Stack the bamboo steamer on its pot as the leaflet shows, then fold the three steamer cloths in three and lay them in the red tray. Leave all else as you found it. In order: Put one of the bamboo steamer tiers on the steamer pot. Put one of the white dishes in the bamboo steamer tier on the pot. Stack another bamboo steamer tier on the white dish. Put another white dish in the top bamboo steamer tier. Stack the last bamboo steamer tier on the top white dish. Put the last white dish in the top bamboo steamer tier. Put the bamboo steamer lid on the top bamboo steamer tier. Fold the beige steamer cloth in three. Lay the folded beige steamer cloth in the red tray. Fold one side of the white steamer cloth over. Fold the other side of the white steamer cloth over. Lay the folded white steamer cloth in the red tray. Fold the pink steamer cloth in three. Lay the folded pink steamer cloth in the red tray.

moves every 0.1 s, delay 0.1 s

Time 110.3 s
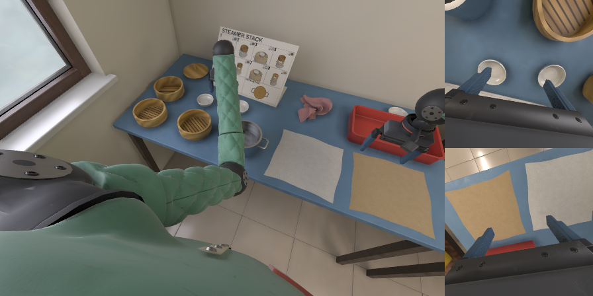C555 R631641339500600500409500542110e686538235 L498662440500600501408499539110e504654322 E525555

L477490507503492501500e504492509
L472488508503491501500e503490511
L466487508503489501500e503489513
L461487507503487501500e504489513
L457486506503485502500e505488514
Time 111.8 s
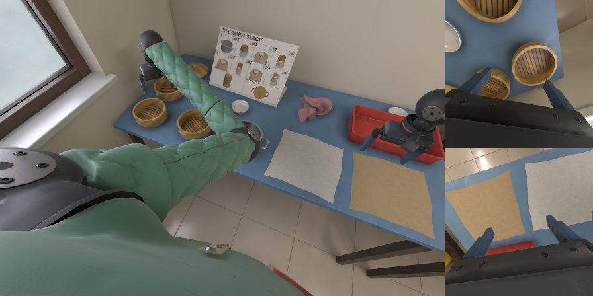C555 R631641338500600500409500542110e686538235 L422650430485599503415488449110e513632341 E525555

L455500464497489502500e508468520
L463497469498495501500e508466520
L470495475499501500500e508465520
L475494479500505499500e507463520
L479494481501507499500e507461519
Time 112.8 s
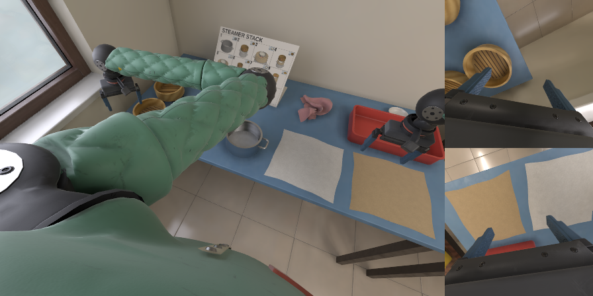C555 R631641338500600500409500542110e686538234 L395648404486599503411489456110e520592362 E525555

L500501481499512499500e504459509
L503502481499512499500e504459507
L506503481499513499500e505459505
L509503480498513498500e504460504
L511503481498513498500e503460503
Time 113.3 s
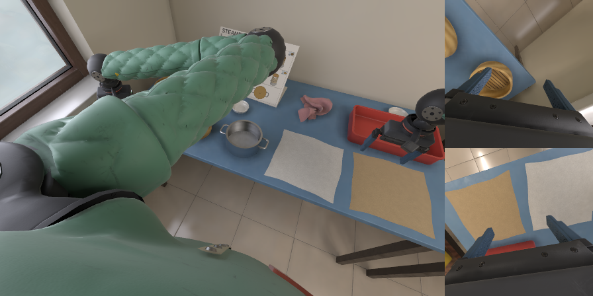C555 R631642338500600500409500542110e686538234 L397649394489599506403491479110e522569368 E525555

L512503482498513499500e503461501
L514503483498513499500e504464500
L516503483498512498500e504465498
L517503483498512498500e503467497
L516502485498512498500e502470497
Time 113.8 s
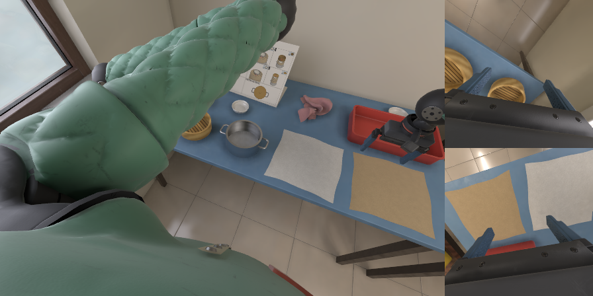C555 R631641338500600500409500542110e686538234 L407651384494600505400493506110e522543369 E525555

L516501485497512498500e500470497
L516500487498512498500e501471496
L516500487498511498500e502474495
L515500488498510498500e502477495
L515499490499509498500e501479495
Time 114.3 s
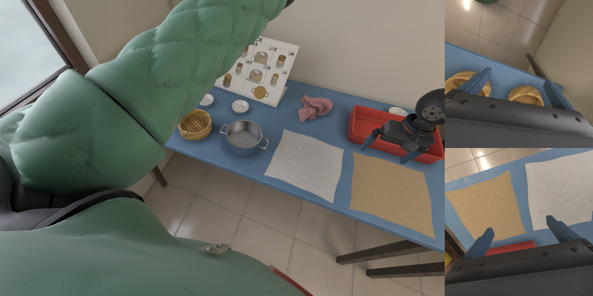C555 R631641338500600500409500542110e686538235 L416652377497600502403497526110e521531368 E525555

L513499491499508499500e502483494
L511499492499508499500e501484495
L509499493499507499500e502487495
L507499494499505499500e502490496
L505499495499504499500e501492497
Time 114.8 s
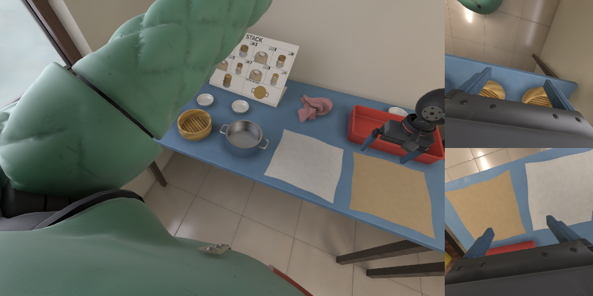C555 R631641339500600500409500542110e686538235 L423652373499600501408499540110e520520366 E525555

L503499496e502495497
L502499497500501499500e503498497
Le503500498
hold
hold
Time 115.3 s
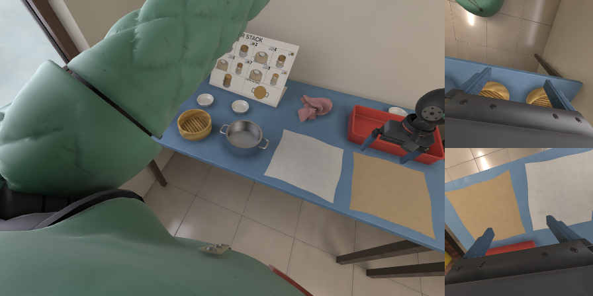C555 R631642339500600500409500542110e686538235 L425652372500600500410500543110e520517365 E525555

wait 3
L498499499
hold
L498499499
hold
L498500499
hold
hold
B503500500
B507499500
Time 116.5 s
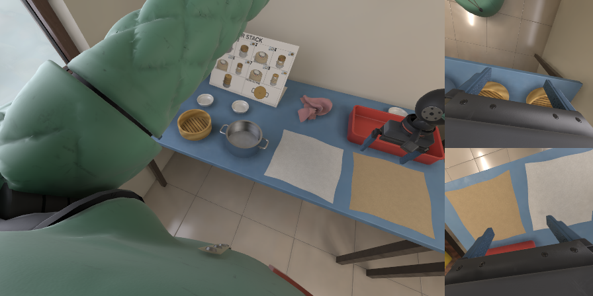C555 R631642339500600500409500542110e686538235 L424652372500600500410500543110e520517366 E525555

B511499500
B514500500
B518500500
B522499500
B524499500
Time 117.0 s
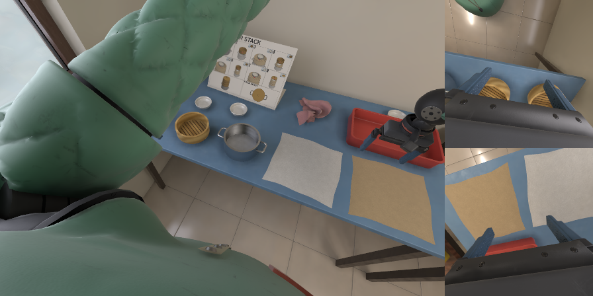C555 R632642339500600500409500542110e686538236 L424652372500600500410500543110e520518366 E525555

B526499500
B528499500
B530499500
B531499500
B531499500
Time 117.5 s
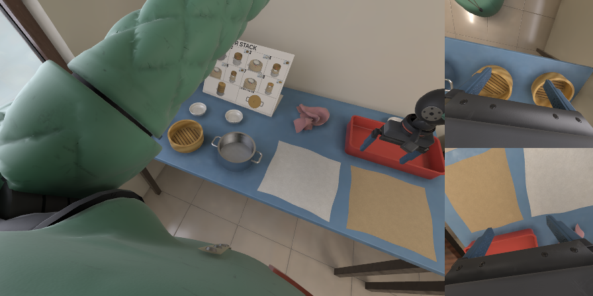C555 R631642339500600500409500542110e687538237 L424652372500600500410500543110e520518367 E525555

B531499500
B530500500
B529500500
B527499499
B525499500
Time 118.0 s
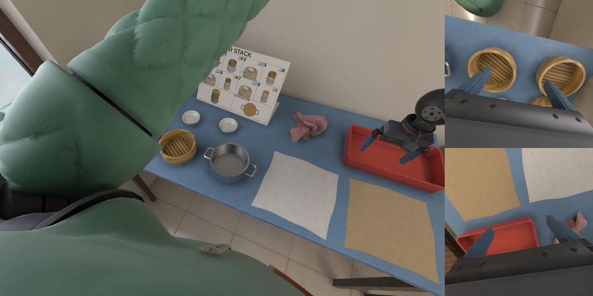C555 R631642338500600500409500542110e686538234 L424652372500600500410500543110e519517365 E525555

B522499500
B519499500
B516500500
B511500500
B508500500
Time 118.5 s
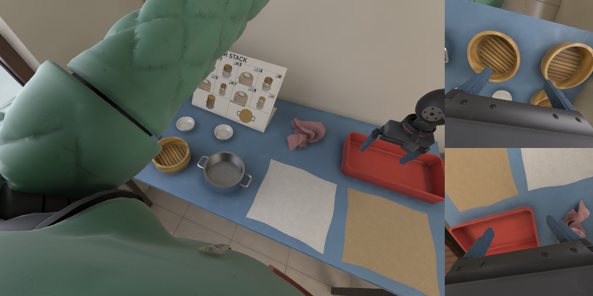C555 R631642338500600500409500542110e686538234 L424652371500600500410500543110e519517366 E525555

hold
hold
hold
hold
L497499502501499500500
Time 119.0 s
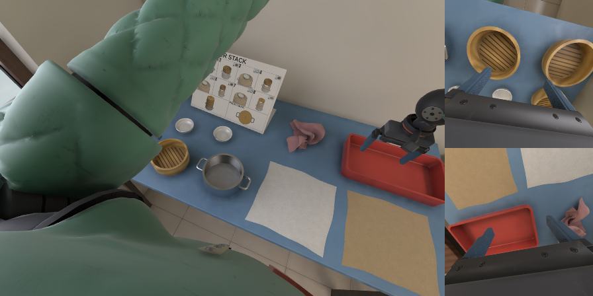C555 R631641338500600500409500542110e686538234 L424652371500600500410500543110e520517366 E525555

L492497506502497500500e505508499
L486493510503495501500e509515498
L481489513504493501500e509520499
L476484517506491501500e509522500
L473480522508490502500e510528499
